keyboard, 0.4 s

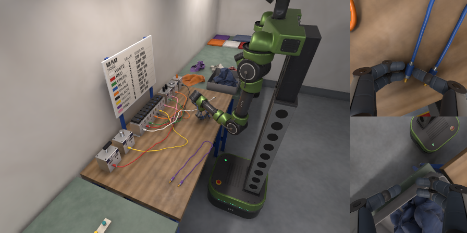R 603 867 1595, 8 99 -15, -86 0 -51, 27, tips 0 -22 129, 12 21 131, -12 21 130. L 195 965 1193, 4 100 1, 89 -4 45, 14, tips 0 16 128, 12 -15 130, -12 -15 130. Base. Camera 969, -2 62 78, 100 3 0

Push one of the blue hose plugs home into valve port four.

L> f5 z8 middle 0 0 1
